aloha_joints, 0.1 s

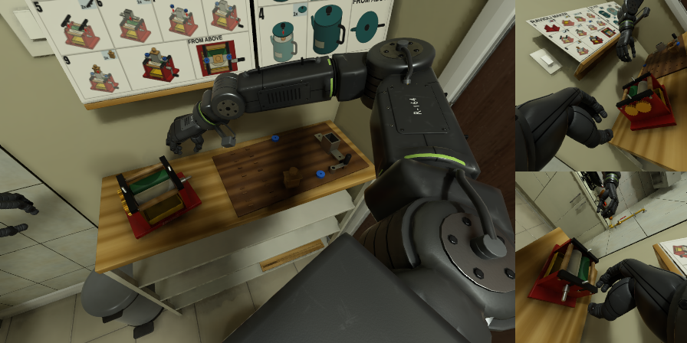R joints 100 57 -109 109 84 -32 -13, 549 -161 200, 31 -3 -95, 43 90 12, 28, tips 12 19 104, 17 60 105, 4 60 105, -11 60 102, -23 61 92. L joints 76 62 -86 95 133 -31 -58, 568 184 199, 23 -39 -89, -45 77 -46, 20, tips 12 -23 104, 18 -56 105, 3 -55 105, -10 -56 102, -23 -58 92. Torso joints 735. Base. Head -38 50. Camera 115 -47 601, 51 -40 -76, -62 -79 0
[1.329, 1.084, -1.502, 1.664, 2.323, -0.533, -1.018, 0.25, 0.012, -0.023, 0.104, 0.018, -0.056, 0.105, 0.003, -0.055, 0.105, -0.010, -0.056, 0.102, -0.023, -0.058, 0.092, 1.747, 0.997, -1.902, 1.909, 1.465, -0.559, -0.232, 0.35, 0.012, 0.019, 0.104, 0.017, 0.060, 0.105, 0.004, 0.060, 0.105, -0.011, 0.060, 0.102, -0.023, 0.061, 0.092, 0.735, 0.000, 0.000, 0.000, -0.664, 0.867]

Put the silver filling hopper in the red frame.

[1.330, 1.083, -1.503, 1.664, 2.322, -0.533, -1.017, 0.25, 0.012, -0.023, 0.104, 0.018, -0.056, 0.105, 0.003, -0.055, 0.105, -0.010, -0.057, 0.102, -0.023, -0.059, 0.092, 1.771, 1.183, -1.911, 1.992, 1.366, -0.622, -0.104, 0.35, 0.012, 0.019, 0.104, 0.017, 0.060, 0.105, 0.004, 0.059, 0.105, -0.011, 0.060, 0.102, -0.023, 0.062, 0.092, 0.735, 0.000, 0.000, 0.000, -0.662, 0.867]
